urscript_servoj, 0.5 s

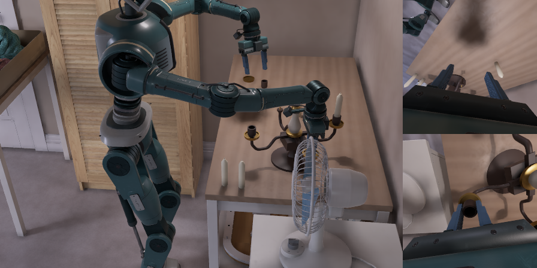R joints 81 20 -86 44 -96 84 -162, 625 -206 979, 0 2 -100, -11 99 2, 29. L joints 77 64 -78 110 88 -78 -13, 451 254 1043, 13 -22 -97, 85 53 0, 72. Torso joints 488. Base. Camera 398 -1610 1940, -8 84 -54, 100 7 -3
servoj([1.4119, 0.3409, -1.4988, 0.7628, -1.6731, 1.4682, -2.8320]) # right
rq_move(188) # right
servoj([1.3426, 1.1225, -1.3564, 1.9284, 1.5436, -1.3587, -0.2238]) # left
rq_move(88) # left
set_torso([0.488])
set_base([0.000, 0.000, 0.0000])

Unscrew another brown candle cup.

servoj([1.4148, 0.3330, -1.5073, 0.7582, -1.6813, 1.4765, -2.8315]) # right
rq_move(161) # right
servoj([1.3427, 1.1236, -1.3561, 1.9287, 1.5443, -1.3586, -0.2244]) # left
set_base([0.000, 0.000, -0.0001])
